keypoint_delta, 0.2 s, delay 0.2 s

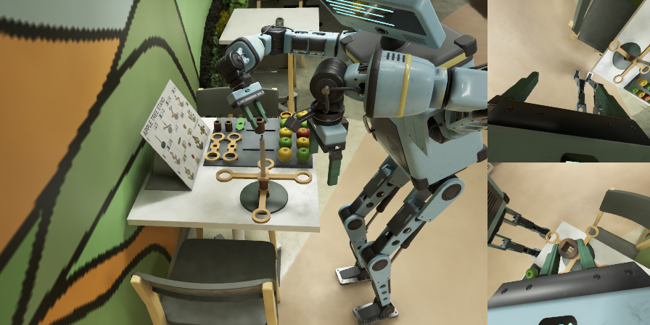R 13 698 1104, 42 74 -52, -78 0 -62, 33. L 150 572 717, 0 100 0, -20 0 98, 110. Base. Camera 1749, -3 61 79, 100 5 0

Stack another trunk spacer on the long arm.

R508524483475501479526500520 L500500500 B500500500
